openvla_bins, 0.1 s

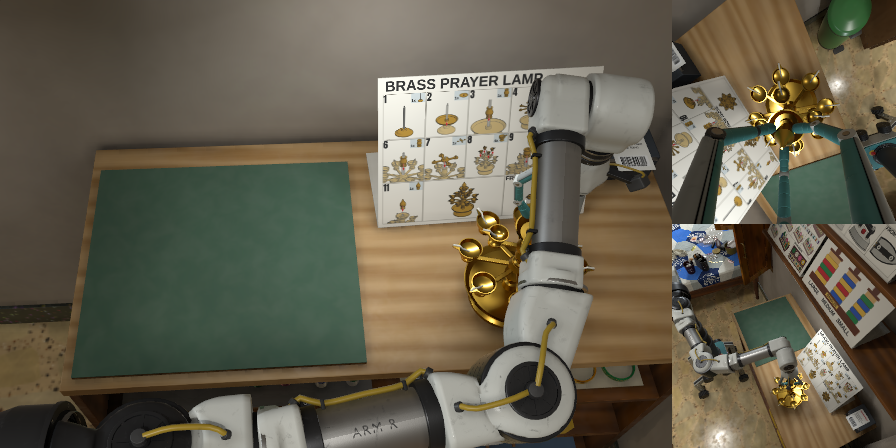R 326 -9 1126, -5 45 89, -80 52 -30, 29, tips 0 -21 199, 18 11 199, -19 11 199. Base. Camera 1183, 3 -55 -83

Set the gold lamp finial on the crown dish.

128 128 128 122 129 127 49 128 126 128 130 129 128 126 129 128 128 128 128
